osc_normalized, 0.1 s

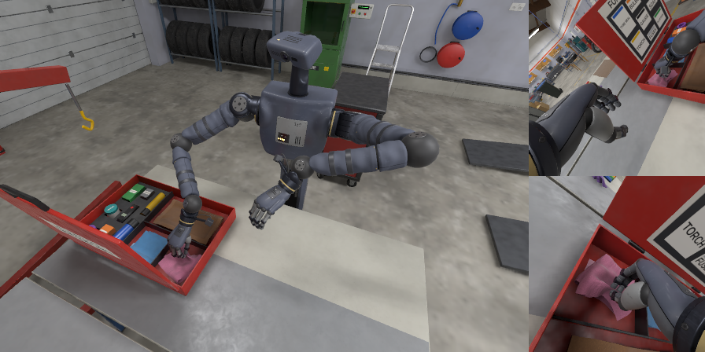R 560 -311 47, 5 -1 -100, 97 -22 5, 0, tips 17 43 122, 21 58 125, 4 57 125, -12 53 122, -27 55 110. L 480 4 318, 14 -11 -98, -77 62 -18, 39, tips 15 -20 124, 21 -74 125, 4 -74 126, -13 -74 122, -27 -77 109. Base. Camera 972 177 982, -70 -24 -67, -33 95 1

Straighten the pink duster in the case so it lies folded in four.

[0.004, -0.005, -0.017, -0.006, 0.012, -0.014, 1.00, 0.000, 0.000, 0.000, 0.000, 0.000, 0.000, 0.000, 0.000, 0.000, 0.000, 0.000, 0.000, 0.000, 0.000, 0.000, 0.000, 0.000, 0.000, 0.000, 0.000, 0.000, 0.18, 0.000, 0.000, 0.000, 0.000, 0.000, 0.000, 0.000, 0.000, 0.000, 0.000, 0.000, 0.000, 0.000, 0.000, 0.000, 0.000, 0.000, 0.000]
